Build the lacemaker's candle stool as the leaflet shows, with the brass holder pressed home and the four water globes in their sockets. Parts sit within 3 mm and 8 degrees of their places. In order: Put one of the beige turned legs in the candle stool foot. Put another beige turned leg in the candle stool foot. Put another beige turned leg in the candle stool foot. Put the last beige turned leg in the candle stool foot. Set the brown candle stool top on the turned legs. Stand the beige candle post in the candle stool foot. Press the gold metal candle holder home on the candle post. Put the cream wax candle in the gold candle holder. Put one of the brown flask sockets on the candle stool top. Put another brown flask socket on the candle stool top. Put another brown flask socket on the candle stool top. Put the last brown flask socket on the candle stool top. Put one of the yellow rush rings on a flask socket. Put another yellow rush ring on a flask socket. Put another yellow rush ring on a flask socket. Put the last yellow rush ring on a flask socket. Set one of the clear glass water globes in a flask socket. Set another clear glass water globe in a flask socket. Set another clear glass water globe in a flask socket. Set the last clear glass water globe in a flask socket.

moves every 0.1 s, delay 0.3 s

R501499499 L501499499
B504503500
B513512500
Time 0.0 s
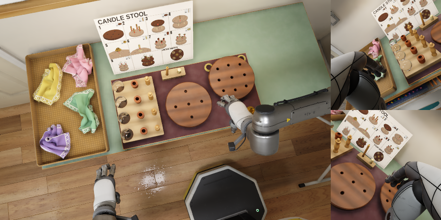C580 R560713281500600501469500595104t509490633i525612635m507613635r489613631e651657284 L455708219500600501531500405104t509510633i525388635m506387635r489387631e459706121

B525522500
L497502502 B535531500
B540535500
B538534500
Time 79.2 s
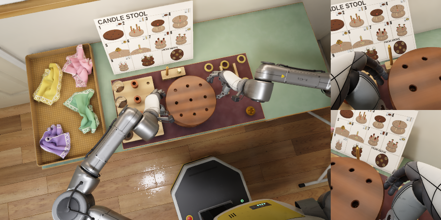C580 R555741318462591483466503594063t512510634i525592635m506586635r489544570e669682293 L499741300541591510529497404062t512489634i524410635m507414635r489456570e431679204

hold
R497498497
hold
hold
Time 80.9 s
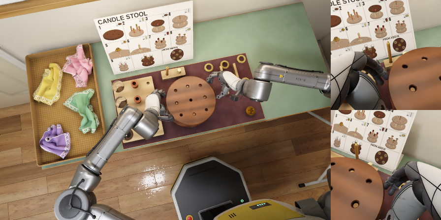C580 R555744318462591482466504594063t512510634i525592635m506586635r489544570e669684293 L500744301541591508529496404062t512489634i524410635m507414635r489456570e432681205

hold
L505499500
hold
hold
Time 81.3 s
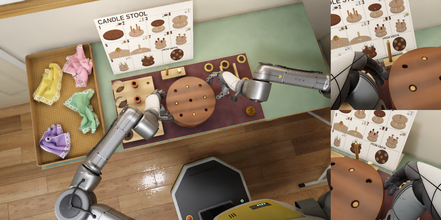C580 R555745318462591482466504594063t512510634i525592635m506586635r489544570e669685293 L500745301541591508529496404062t512489634i524410635m507414635r489456570e432682205

R497499497
R498499497 L504499499
R499498498 L502499499
R501498498 L501499498
R503498499 L499498498
R504499500 L497498497
R506499501 L495499497t500498500
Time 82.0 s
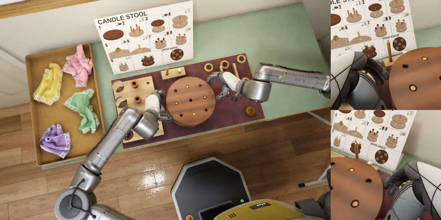C580 R555745318462591482466504594062t512510634i525592635m506586635r489544570e669685293 L499745301542591508529496404061t512489634i525410635m507414635r489456570e432682205

R507499501t499494500i500503500m500508500 L494499497t499505500i500496500m500493500
R506499501t500497500i500499500m500503500r500500501 L495499498t499504500i500498500m500495500r500500502
R504499501t499495500i500502500m500505500 L497499498t499505500i500496500m500495500
R503499500t499497500i500503500m500503500 L498499498i500498500
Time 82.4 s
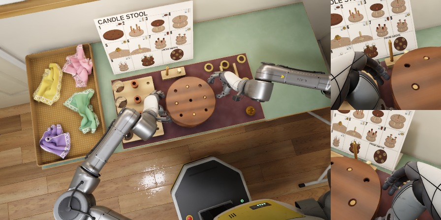C580 R557745319461591482467504594056t513515634i525589635m506586635r489544570e671685292 L498745300542590509529496404058t513486634i526411636m507413635r489456570e431682204

L499499498
R502499499 Lm500499500
hold
hold
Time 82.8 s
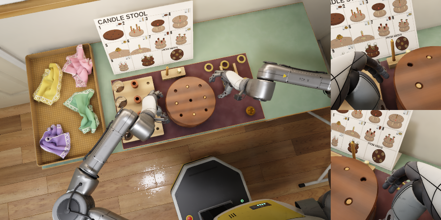C580 R559745319461591482467504594067t512509634i525593635m507593635r489544571e672684292 L496745299542590509529496404068t512492634i526407636m507407635r489456571e431681202

hold
hold
hold
R501500499 L502499500
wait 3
R502499499 L500497499t500498500i500503500m500503500
